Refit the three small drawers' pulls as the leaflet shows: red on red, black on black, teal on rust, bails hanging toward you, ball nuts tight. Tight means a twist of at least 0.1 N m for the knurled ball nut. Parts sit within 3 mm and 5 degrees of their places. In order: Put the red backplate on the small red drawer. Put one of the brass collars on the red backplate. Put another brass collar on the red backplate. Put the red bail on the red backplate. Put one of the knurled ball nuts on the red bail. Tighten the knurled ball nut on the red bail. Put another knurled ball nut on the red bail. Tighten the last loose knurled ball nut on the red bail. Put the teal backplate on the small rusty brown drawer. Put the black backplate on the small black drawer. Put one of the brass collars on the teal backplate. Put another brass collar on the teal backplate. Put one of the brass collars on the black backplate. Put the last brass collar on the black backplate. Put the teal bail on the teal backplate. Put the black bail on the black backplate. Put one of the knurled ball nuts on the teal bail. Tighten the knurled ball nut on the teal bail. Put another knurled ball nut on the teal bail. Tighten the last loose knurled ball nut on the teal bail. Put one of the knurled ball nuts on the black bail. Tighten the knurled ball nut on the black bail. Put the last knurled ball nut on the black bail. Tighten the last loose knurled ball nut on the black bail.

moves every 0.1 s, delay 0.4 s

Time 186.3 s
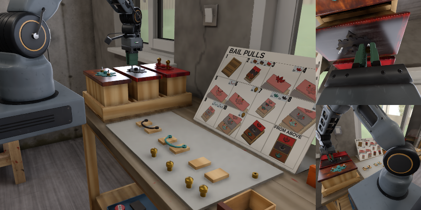C518 R469551543500600500449500586013e433456481

R500506499
R500505500
hold
hold
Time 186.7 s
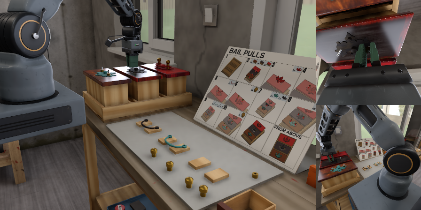C518 R469553543500600500449500586013e434457482

R500500500
hold
hold
hold
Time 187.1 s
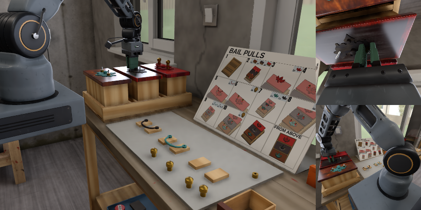C518 R469555543500600500449500586013e434457483

R500500500500500500514
R500500500500500500508
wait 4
R500498500
R500495500
R500489500
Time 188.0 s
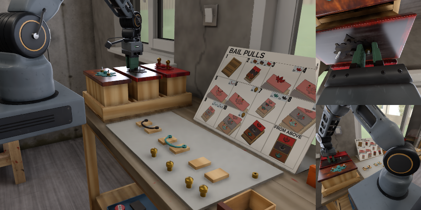C518 R469555543500600500449500586021e434457483

R501479498
R504473493500500500504
R510473483
R517480470
R525489457
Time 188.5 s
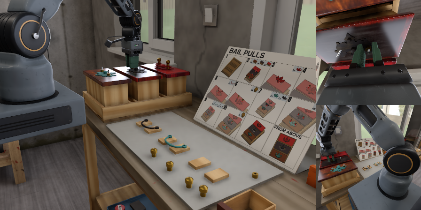C518 R469554543501600500449500586021e433456482

R530495448500501501497
R532498444
R533500442
R534502442499500499500
